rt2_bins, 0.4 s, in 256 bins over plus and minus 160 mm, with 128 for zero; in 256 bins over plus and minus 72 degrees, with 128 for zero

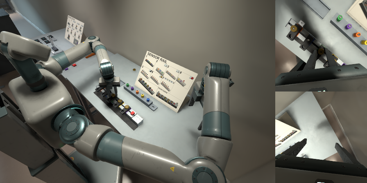R 525 -499 244, 0 0 -100, -65 -76 0, 128. L 402 34 80, 8 9 -99, 75 -66 0, 37. Base. Camera 52 -587 814, 49 51 -71, 71 -70 -1

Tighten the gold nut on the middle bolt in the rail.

0 128 128 128 128 128 128 0 130 130 128 120 135 122 182 128 128 128
